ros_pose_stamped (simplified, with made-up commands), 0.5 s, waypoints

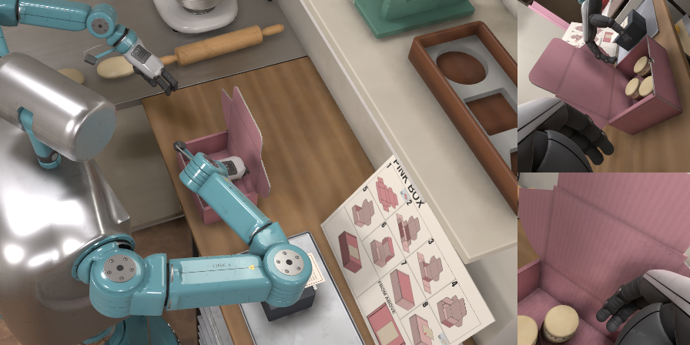R 399 -12 1033, -6 34 -94, 99 -7 -9, 53, tips 15 13 125, 21 81 126, 4 81 126. L 409 291 1061, 30 -6 -95, -35 92 -17, 36, tips 15 -21 124, 21 -72 125, 4 -72 125. Base. Camera -64 -740 2353, 35 44 -83, 83 -55 6
right_pose: {position: {x: 0.3993, y: -0.0118, z: 1.0329}, orientation: {x: -0.726, y: -0.665, z: -0.093, w: 0.148}}
right_gripper: {position: 0.0533}
right_thumb: {thumb_x: 0.0151, thumb_y: 0.0127, thumb_z: 0.1245}
right_index: {index_x: 0.0210, index_y: 0.0812, index_z: 0.1257}
right_middle: {middle_x: 0.0037, middle_y: 0.0807, middle_z: 0.1256}
left_pose: {position: {x: 0.4087, y: 0.2912, z: 1.0609}, orientation: {x: -0.189, y: 0.970, z: -0.060, w: 0.142}}
left_gripper: {position: 0.0363}
left_thumb: {thumb_x: 0.0150, thumb_y: -0.0211, thumb_z: 0.1240}
left_index: {index_x: 0.0212, index_y: -0.0724, index_z: 0.1252}
left_middle: {middle_x: 0.0041, middle_y: -0.0725, middle_z: 0.1251}
base: {forward: 0.0000, left: 0.0000, turn_left: 0.000}

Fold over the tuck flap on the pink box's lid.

right_pose: {position: {x: 0.3951, y: -0.0387, z: 1.0825}, orientation: {x: -0.687, y: -0.639, z: -0.193, w: 0.287}}
right_gripper: {position: 0.0418}
right_thumb: {thumb_x: 0.0151, thumb_y: 0.0200, thumb_z: 0.1240}
right_index: {index_x: 0.0210, index_y: 0.0738, index_z: 0.1253}
right_middle: {middle_x: 0.0037, middle_y: 0.0755, middle_z: 0.1257}
left_pose: {position: {x: 0.4085, y: 0.2909, z: 1.0610}, orientation: {x: -0.189, y: 0.970, z: -0.060, w: 0.142}}
left_gripper: {position: 0.0364}
left_thumb: {thumb_x: 0.0149, thumb_y: -0.0211, thumb_z: 0.1240}
left_index: {index_x: 0.0216, index_y: -0.0731, index_z: 0.1256}
left_middle: {middle_x: 0.0041, middle_y: -0.0726, middle_z: 0.1250}
base: {forward: -0.0001, left: -0.0001, turn_left: 0.000}
